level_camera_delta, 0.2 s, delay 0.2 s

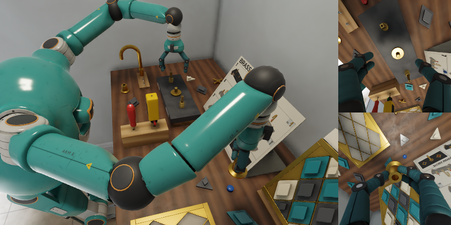R 170 460 337, -1 100 0, 31 0 95, 20, tips 0 -20 145, 12 14 146, -12 20 146. L 14 505 908, 0 100 0, 96 0 -27, 92, tips 0 55 146, 12 -54 147, -12 -54 147. Base. Camera 692, -1 65 76, 100 2 0

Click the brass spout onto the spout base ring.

R500500500500500500485t500525488i500485494m500476489 L500500500500501500534t500519500i500480500m500479500 B500500500
